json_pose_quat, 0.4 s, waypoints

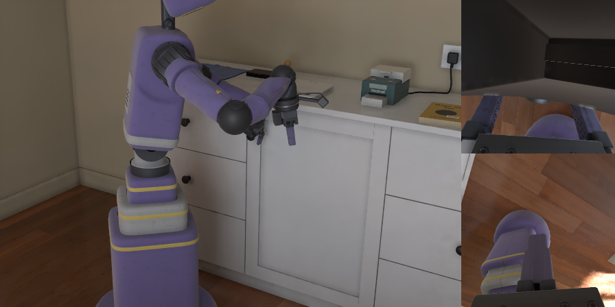R 367 -225 819, 16 -4 -99, -14 -99 2, 0. L 391 296 663, 6 64 -76, 63 -62 -47, 68. Camera -154 -1751 1366, 21 92 -34, 98 -22 1
{"right": {"position": [0.367, -0.225, 0.819], "rotation": [0.017, 0.994, -0.068, 0.082], "gripper": 0.000}, "left": {"position": [0.391, 0.296, 0.663], "rotation": [0.312, -0.889, -0.305, -0.143], "gripper": 0.068}}

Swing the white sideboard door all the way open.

{"right": {"position": [0.367, -0.226, 0.818]}, "left": {"position": [0.391, 0.299, 0.657], "rotation": [0.311, -0.890, -0.301, -0.143]}}
